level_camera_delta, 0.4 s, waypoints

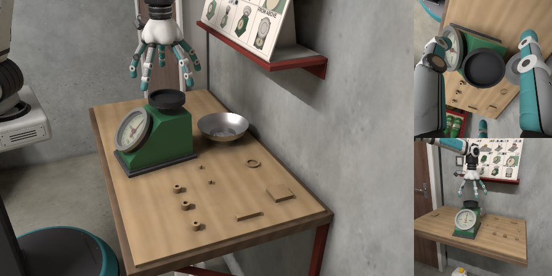R -118 347 951, 0 100 0, 99 1 -14, 158, tips 0 -86 147, 92 -30 145, 58 80 141, -58 79 142, -93 -30 144. Base. Camera 604, -1 50 87, 100 1 0

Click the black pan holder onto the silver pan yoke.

R500500500500500500482t500524507i485505506m492488506r508488506l515505507 B500500500
